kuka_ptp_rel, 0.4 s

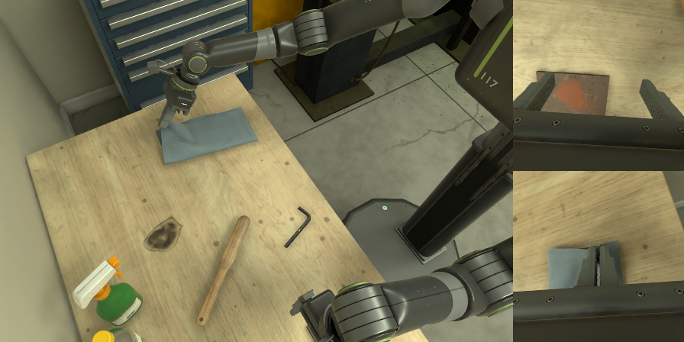R joints 31 38 50 50 -52 -9, 673 -525 59, 60 4 -80, -17 -97 -18, 4. L joints 46 0 77 6 -111 13, 641 141 172, 16 -5 -99, 0 -100 5, 110. Torso joints 877. Camera 773 162 892, -25 -44 -86, -87 49 0

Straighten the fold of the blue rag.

R: PTP_REL {A1 4.44, A2 -1.49, A3 -13.16, A4 3.54, A5 5.36, A6 -9.54}
R: GRIP(18.6)
L: PTP_REL {A1 -0.10, A2 -0.02, A3 0.28, A4 -0.03, A5 -0.15, A6 0.00}
